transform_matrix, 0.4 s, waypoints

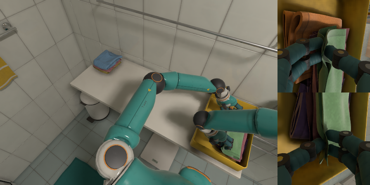R 421 -69 928, 23 -59 -77, 5 -79 61, 0, tips 0 -6 143, 12 10 146, -12 9 145. L 622 -55 931, 25 -59 -77, 5 -78 62, 0, tips 0 8 144, 12 -9 146, -12 -8 145. Base. Camera -6 92 1667, 48 37 -79, 58 -81 -2
right matrix: 0.971 0.050 0.233 0.421 0.182 -0.787 -0.590 -0.069 0.154 0.615 -0.773 0.928; gripper: 0.000; thumb: 0.000 -0.006 0.143; index: 0.012 0.010 0.146; middle: -0.012 0.009 0.145
left matrix: 0.966 0.047 0.253 0.622 0.193 -0.784 -0.590 -0.055 0.171 0.619 -0.767 0.931; gripper: 0.000; thumb: 0.000 0.008 0.144; index: 0.012 -0.009 0.146; middle: -0.012 -0.008 0.145
base: 0.000 0.000 0.000

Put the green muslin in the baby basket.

right matrix: 0.970 0.046 0.238 0.420 0.186 -0.774 -0.606 -0.065 0.157 0.632 -0.759 0.925; thumb: 0.000 0.003 0.139; index: 0.012 0.000 0.142; middle: -0.012 0.001 0.142
left matrix: 0.967 0.047 0.252 0.622 0.196 -0.769 -0.608 -0.050 0.166 0.637 -0.752 0.927; thumb: 0.000 -0.002 0.139; index: 0.012 0.001 0.142; middle: -0.012 0.000 0.142
